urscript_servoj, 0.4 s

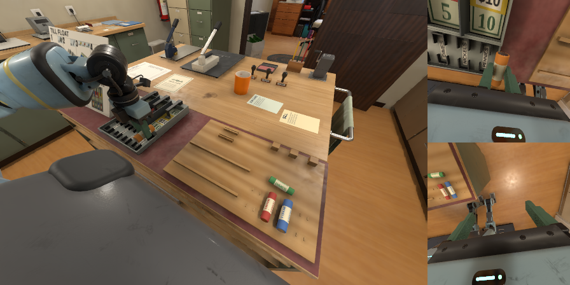R joints 25 127 36 126 137 -90 49, 322 -288 258, 0 0 -100, 0 -100 0, 110. L joints 126 90 -89 128 -84 96 39, 356 415 68, 0 -1 -100, 0 -100 1, 24. Torso joints 383. Base. Head 32 49. Camera 189 41 403, 56 35 -75, 52 -85 0
servoj([0.4388, 2.2129, 0.6359, 2.1972, 2.3931, -1.5632, 0.8600]) # right
rq_move(0) # right
servoj([2.2032, 1.5651, -1.5547, 2.2385, -1.4728, 1.6824, 0.6770]) # left
rq_move(199) # left
set_torso([0.383])
set_base([0.000, 0.000, 0.0000])
set_head([0.5511, 0.8505])

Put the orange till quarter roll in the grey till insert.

servoj([2.1722, 1.6649, -1.5249, 2.1105, -1.5000, 1.6987, 0.4489]) # left
rq_move(255) # left
set_head([0.5490, 0.8503])
